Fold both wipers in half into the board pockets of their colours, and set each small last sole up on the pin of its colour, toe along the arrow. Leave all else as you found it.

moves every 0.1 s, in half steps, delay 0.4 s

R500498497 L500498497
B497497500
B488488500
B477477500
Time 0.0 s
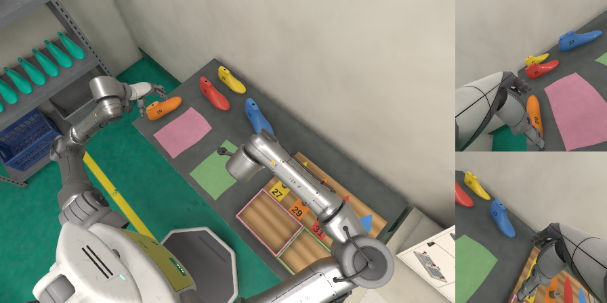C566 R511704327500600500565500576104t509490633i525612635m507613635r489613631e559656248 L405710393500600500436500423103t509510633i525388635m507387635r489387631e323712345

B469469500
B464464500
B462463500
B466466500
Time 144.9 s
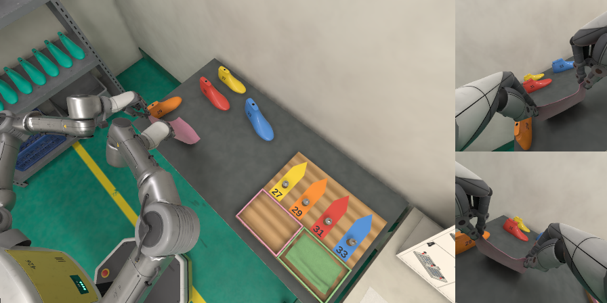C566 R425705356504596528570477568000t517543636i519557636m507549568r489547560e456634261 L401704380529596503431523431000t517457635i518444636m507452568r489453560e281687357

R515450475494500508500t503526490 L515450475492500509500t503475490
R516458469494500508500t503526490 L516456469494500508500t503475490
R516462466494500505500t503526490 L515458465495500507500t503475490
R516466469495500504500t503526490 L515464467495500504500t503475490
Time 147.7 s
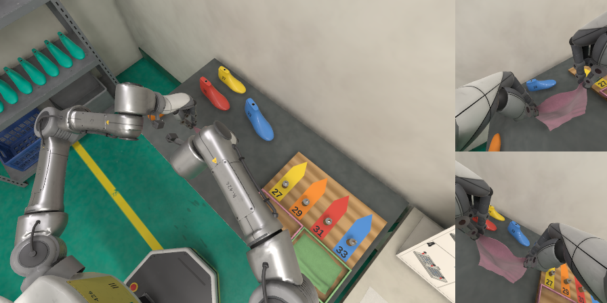C566 R479680327488599512571500570000t517543636i519556636m507549568r489547560e510626229 L455679351512599488429500430000t517457635i518444636m507452568r489453560e347666345

Rt503526490 Lt503475490
Rt503526490 Lt503475490
Rt503526490 Lt503475490
Rt503526490 Lt503475490
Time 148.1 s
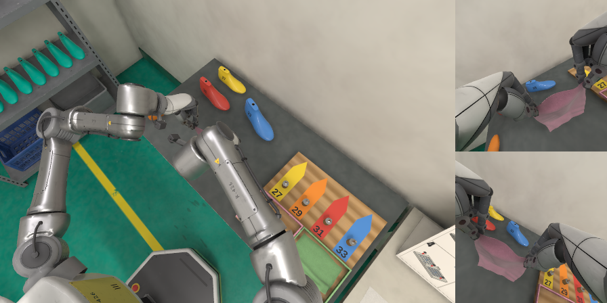C566 R479679327488599512571500570000t517543636i519556636m507549568r489547560e513626228 L455679351513598488429500430000t517457635i518444636m507452568r489453560e349666344

Rt503526490 Lt503475490
Rt503526490 Lt503475490
Rt503526490 Lt503475490
Rt503526490 Lt503475490
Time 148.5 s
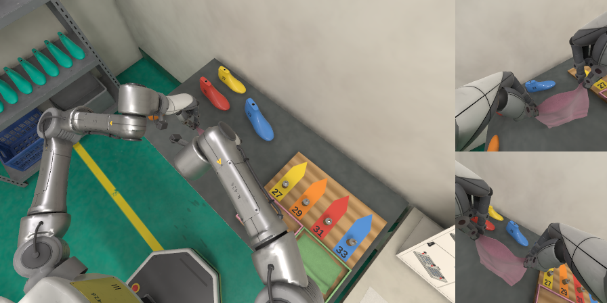C566 R480680327488599512571500570000t517543636i519556636m507549568r489547560e513626228 L456679351512598488429500430000t517457635i518444636m507452568r489453560e350666344

Rt503526490 Lt503475490
Rt503526490 Lt503475490
Rt503526490 Lt503475490
Rt503526490 Lt503475490
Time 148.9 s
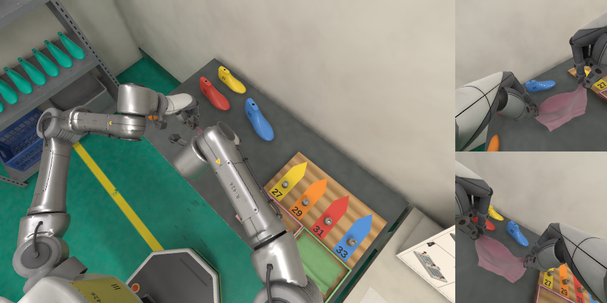C566 R480680327488599512571500570000t517543636i519556636m507549568r489547560e513626228 L456679351512598488429500430000t517457635i518444636m507452568r489453560e350666344

R503498495t503526490 L503498495t503475490
R508498491t503526490 L508498491t503475490
R516498485t503526490 L515498483t503475490
R525498477t503526490 L524498475t503475490
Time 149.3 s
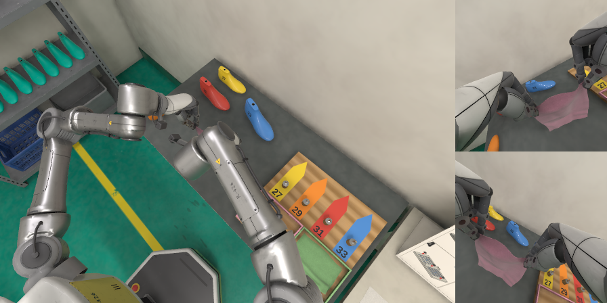C566 R480680327488599512571500570000t517543636i519556636m507549568r489547560e513626228 L456679351512598488429500430000t517457635i518444636m507452568r489453560e350666344

R535498467t503526490 L536496468t503475490
R544498462t503526490 L542496463t503475490
R548498458t503526490 L547498456t503475490
R550498457t503526490 L549498455t503475490
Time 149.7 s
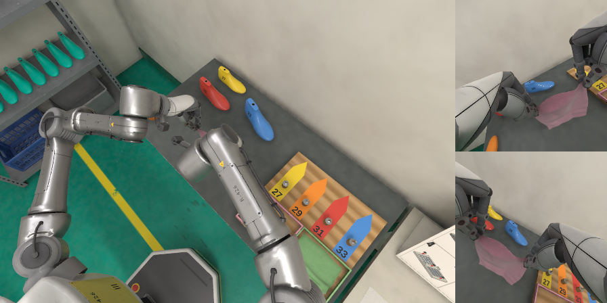C566 R483680325488599512571500570000t517543636i519556636m507549568r489547560e516626225 L459679349512598488429500430000t517457635i518444636m507452568r489453560e353666344

R549498455t503526490 L551498455t503475490
R549498455t503526490 L551500455t503475490
R550498457t503526490 L551500455t503475490
R550498457t503526490 L550498457t503475490
